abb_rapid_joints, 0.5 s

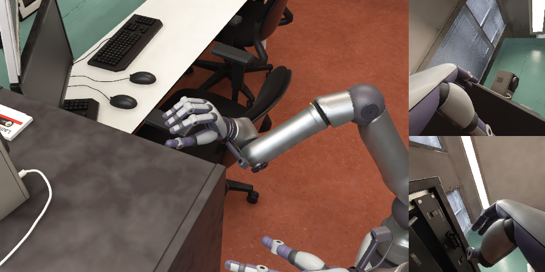R joints -13 30 99 -39 -77 9, 636 -65 1317, 75 65 11, -16 2 99, 36, tips 16 26 136, 25 78 138, 6 78 137, -14 79 134. L joints -42 -13 114 67 -52 -28, 448 190 1338, 91 -38 -18, -42 -76 -49, 106, tips 17 12 136, 28 -115 137, 5 -116 138, -18 -116 134. Camera 465 514 1953, 12 -67 -73, -98 -18 0
T_ROB_R: MoveAbsJ [-12.6,29.9,98.7,-38.6,-77.4,8.5], vmax, fine, tool0;
T_ROB_R: g_MoveTo 35.9;
T_ROB_R: Set_thumb [16.4,25.7,136.5];
T_ROB_R: Set_index [24.9,77.9,138.1];
T_ROB_R: Set_middle [5.5,78.3,137.4];
T_ROB_R: Set_ring [-14.3,78.9,133.8];
T_ROB_L: MoveAbsJ [-42.2,-13.4,113.9,66.8,-52.3,-28.0], vmax, fine, tool0;
T_ROB_L: g_MoveTo 105.6;
T_ROB_L: Set_thumb [16.5,12.1,135.8];
T_ROB_L: Set_index [28.4,-114.9,137.3];
T_ROB_L: Set_middle [5.5,-115.6,137.8];
T_ROB_L: Set_ring [-17.6,-116.1,133.8];

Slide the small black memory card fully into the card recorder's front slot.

T_ROB_R: MoveAbsJ [-6.8,13.5,105.0,-51.6,-56.0,20.9], vmax, fine, tool0;
T_ROB_R: g_MoveTo 36.7;
T_ROB_R: Set_thumb [16.5,25.0,136.5];
T_ROB_R: Set_index [25.3,78.3,138.0];
T_ROB_R: Set_middle [5.5,78.6,137.4];
T_ROB_R: Set_ring [-14.8,79.2,133.8];
T_ROB_L: MoveAbsJ [-42.3,-13.3,113.9,66.9,-52.4,-28.1], vmax, fine, tool0;
